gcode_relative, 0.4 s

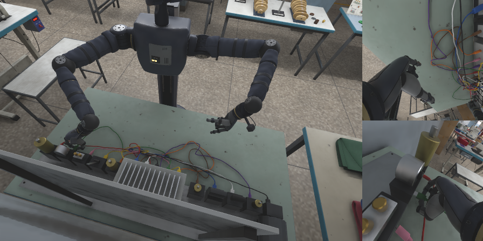R 624 -346 27, 27 -4 -96, -7 -100 3, 5, tips 19 32 107, 19 59 108, 7 45 62, -10 43 56, -22 41 51. L 466 314 155, 9 -94 -34, 3 -33 94, 71, tips 15 12 123, 15 -105 124, 7 -43 74, -10 -40 66, -22 -39 60. Base. Camera 944 188 862, -57 -3 -82, -13 99 5

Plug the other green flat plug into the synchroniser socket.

T1 G91 G1 X3.8 Y0.0 Z0.0 A0.0 B0.0 C0.0 S0.0
T2 G91 G1 X0.0 Y0.0 Z0.0 A0.0 B0.0 C0.0 S70.6
